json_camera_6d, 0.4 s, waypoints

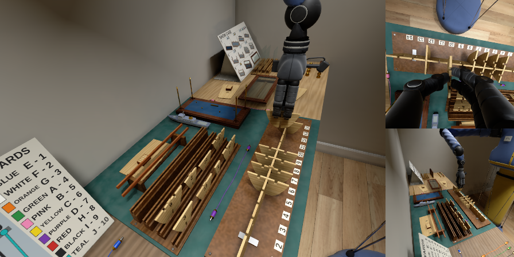R 282 -54 597, 7 85 52, -45 49 -74, 0, tips 0 -11 176, 15 10 178, -15 11 178. Base. Camera 509, -12 -79 -59
{"arm": {"position": [0.282, -0.054, 0.597], "rotation": [0.889, 0.187, -0.419, -0.453, 0.492, -0.743], "gripper": 0.000, "thumb": [0.000, -0.011, 0.176], "index": [0.015, 0.010, 0.178], "middle": [-0.015, 0.011, 0.178]}, "base": [0.000, 0.000, 0.000]}

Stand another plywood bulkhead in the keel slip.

{"arm": {"position": [0.311, -0.056, 0.614], "rotation": [0.846, 0.231, -0.481, -0.528, 0.482, -0.699], "gripper": 0.000, "thumb": [0.000, 0.014, 0.163], "index": [0.015, -0.011, 0.168], "middle": [-0.015, -0.010, 0.169]}, "base": [0.000, 0.000, -0.001]}
